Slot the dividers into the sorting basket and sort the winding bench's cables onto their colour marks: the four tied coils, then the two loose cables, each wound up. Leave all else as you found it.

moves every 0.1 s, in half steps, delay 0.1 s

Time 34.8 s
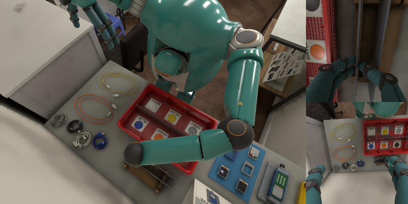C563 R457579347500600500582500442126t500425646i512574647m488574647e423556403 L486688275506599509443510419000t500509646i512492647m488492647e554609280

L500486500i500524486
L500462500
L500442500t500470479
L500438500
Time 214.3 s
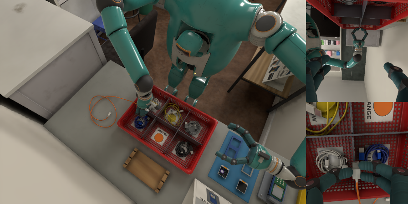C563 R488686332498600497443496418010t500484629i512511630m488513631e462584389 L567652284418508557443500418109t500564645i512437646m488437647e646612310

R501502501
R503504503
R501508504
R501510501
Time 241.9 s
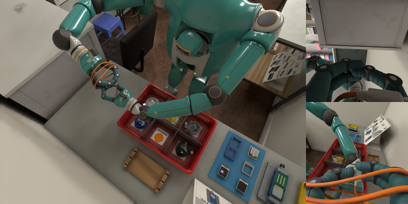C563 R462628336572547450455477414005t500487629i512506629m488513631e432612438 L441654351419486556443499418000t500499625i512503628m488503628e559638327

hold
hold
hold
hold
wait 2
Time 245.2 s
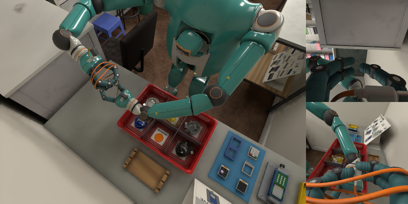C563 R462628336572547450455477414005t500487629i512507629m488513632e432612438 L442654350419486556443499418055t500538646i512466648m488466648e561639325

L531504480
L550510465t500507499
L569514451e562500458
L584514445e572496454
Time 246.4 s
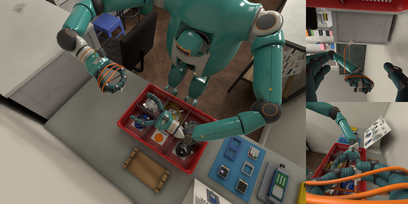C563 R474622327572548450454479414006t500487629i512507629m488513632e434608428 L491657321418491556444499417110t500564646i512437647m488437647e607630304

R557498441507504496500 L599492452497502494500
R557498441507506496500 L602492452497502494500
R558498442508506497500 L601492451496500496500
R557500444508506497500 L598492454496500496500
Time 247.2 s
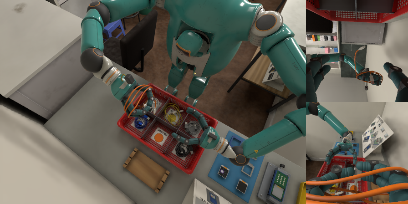C563 R497622303572549451448491415006t500487629i512507629m488513632e444606405 L531654302418500557443499418110t500564646i512437647m488437647e633618305

R557502444508506497500 L596494455496502496500e537480511
R555498445506504497500 L595488454496502496500e532480513
R545500455506504497500 L592492454497500494500e527486510
R534498466 L585492458e520490509
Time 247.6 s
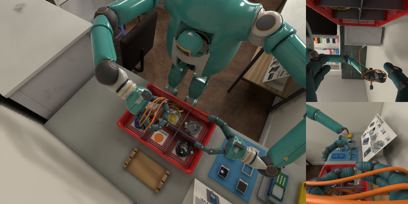C563 R509622291572550451445498417006t500487629i512507629m488513632e455604393 L552653292418505557443499418110t500564646i512437647m488437647e642613308

R517502480501502499500 L565496469497500497500
L544496479
R499498501500502500500 L523500489
hold
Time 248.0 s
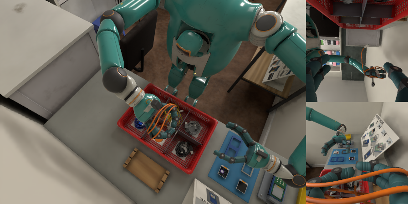C563 R514622286571550451444500417006t500487629i512507629m488513632e460603388 L567652285418508556443499418110t500564646i512437647m488437647e645611310

hold
hold
hold
hold
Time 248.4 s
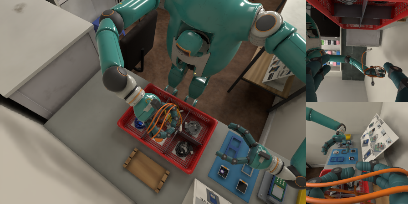C563 R514622286571550451443500418006t500487629i512507629m488513632e459603388 L568652284418508557443499418110t500564646i512437647m488437647e645611310

hold
hold
hold
hold
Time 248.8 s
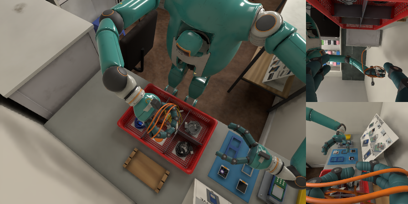C563 R514622287571550451443500418006t500487629i512507629m488513632e459603388 L567652284418508557443499418110t500564646i512437647m488437647e645611310

hold
hold
hold
hold
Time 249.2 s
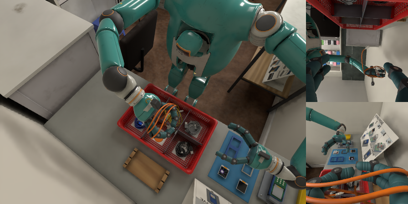C563 R514622287571550451443500418006t500487629i512507629m488513632e459603388 L567652284418508557443499418110t500564646i512437647m488437647e645611310

hold
hold
hold
hold
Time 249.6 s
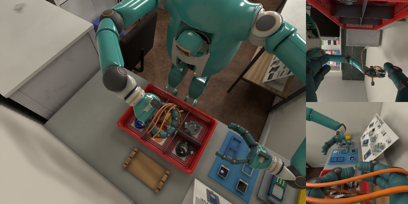C563 R514622287571550451443500418006t500487629i512507629m488513632e459603388 L567652284418508557443499418110t500564646i512437647m488437647e645611310

hold
hold
hold
hold
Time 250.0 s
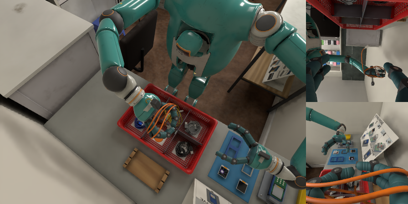C563 R514622287571550451443500418006t500487629i512507629m488513632e459603388 L567652284418508557443499418110t500564646i512437647m488437647e645611310

hold
hold
hold
hold
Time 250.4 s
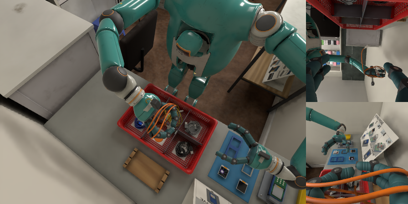C563 R514622287571550451443500418006t500487629i512507629m488513632e459603388 L567652284418508557443499418110t500564646i512437647m488437647e645611310

hold
hold
hold
R496528499
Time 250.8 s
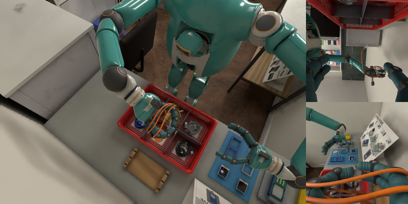C563 R514622287571550451443500418006t500487629i512507629m488513632e459603388 L567652284418508557443499418110t500564646i512437647m488437647e645611310

R494554497
R493570499
R492568500501498504500e500528500
R489568500506496509500e510518493 L500498500
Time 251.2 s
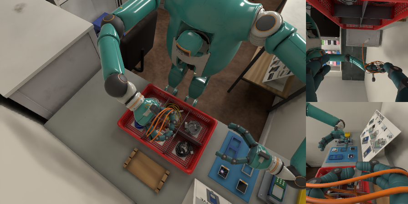C563 R513631286571550451443500418006t500487629i512507629m488513632e459609389 L567652284418508557443499418110t500564646i512437647m488437647e645611310

R486564494507496513500e518512485
R482562490511494517500e533506476
R479562487513492521500e545500466
R477560491514490523500e552496465
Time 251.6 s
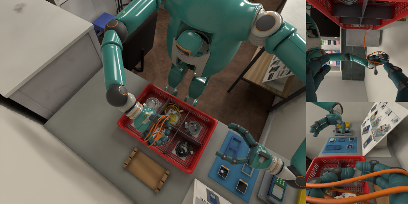C563 R509646285568559456446500416006t500487629i512507629m488513632e463612385 L567652284418508557443499418110t500564646i512437647m488437647e645611310

R477560497514488526500
R477556508515484530500
R473554518515482533500
R472552525514480534500
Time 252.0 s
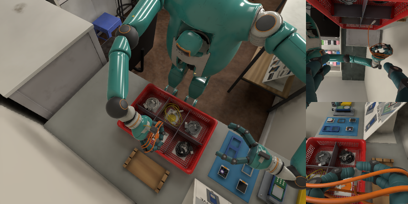C563 R504659285559575470455499411006t500487629i512507629m488513632e475611378 L567652284418508557443499418110t500564646i512437647m488437647e645611310

R474550531514478537500
R484548535515478541500
R496548538515480544500
R513548538515484544500
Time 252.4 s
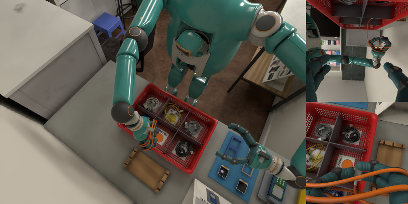C563 R499672293537592488471499404006t500487629i512507629m488513632e482611374 L567652284418508557443499418110t500564646i512437647m488437647e645611310

R522548537513494544500
R530548530513520535500e513486496
R527544518513546527500e528494489
R523536509510560518500e534504489
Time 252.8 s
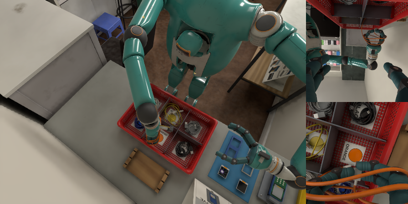C563 R502682300509600498466501406006t500487629i512507629m488513632e485608373 L567652284418508557443499418110t500564646i512437647m488437647e645611310

R516534504507568510500e528514492
R508522500503570506500e523510494
R507522501501570504500
R504522499501570501500
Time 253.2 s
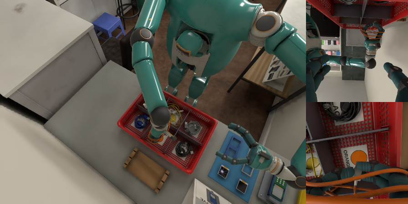C563 R505688301501600500430501429006t500487629i512507629m488513632e489611372 L567652284418508556443499418110t500564646i512437647m488437647e645611310

R501520499500568500500
R500516500500560500500
R501512501500546500500
R501506501500526500500
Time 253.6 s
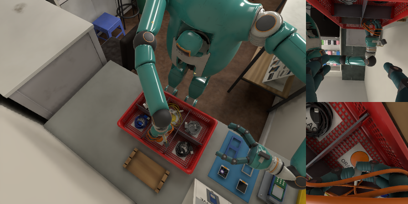C563 R506692301500600500404500471006t500487629i512507629m488513632e491613372 L567652284418508557443499418110t500564646i512437647m488437647e645611310

hold
hold
hold
hold
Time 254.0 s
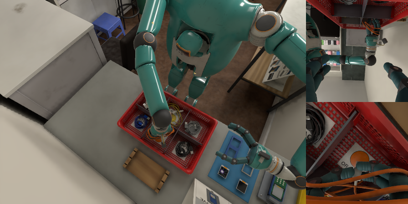C563 R506693301500600500402500482006t500487629i512507629m488513632e492614372 L567652284418508557443499418110t500564646i512437647m488437647e645611310

hold
R501500501
hold
hold
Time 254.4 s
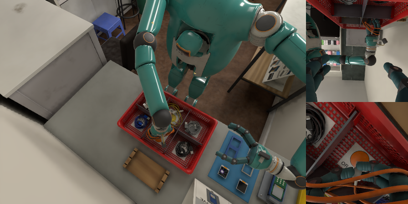C563 R506693301500600500402500482006t500487629i512507629m488513632e491614372 L567652284418508557443499418110t500564646i512437647m488437647e645611310

hold
Rt500504498m500494497
Rt500500499i500504501m500498498
Rt500496500i500508501m500502499
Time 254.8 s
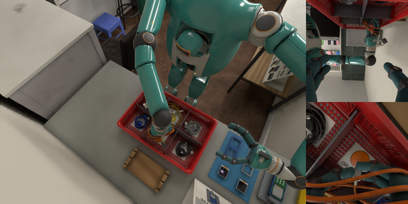C563 R506693301500600500402500482006t500487629i512507629m488513632e491614372 L567652284418508557443499418110t500564646i512437647m488437647e645611310

Rt500495500i500509501m500503499
Ri500508501m500504499
Rt500497500i500506500
Rt500497500i500505500
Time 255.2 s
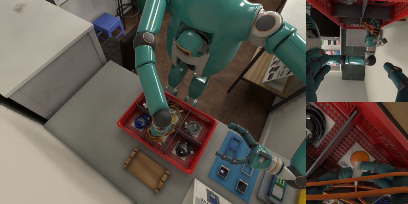C563 R506693301500600500402500482014t500483629i512515630m488515631e491614372 L567652284418508557443499418110t500564646i512437647m488437647e645611310

Ri500504500
R500498500m500501500
R500494500i500502501
R499492501
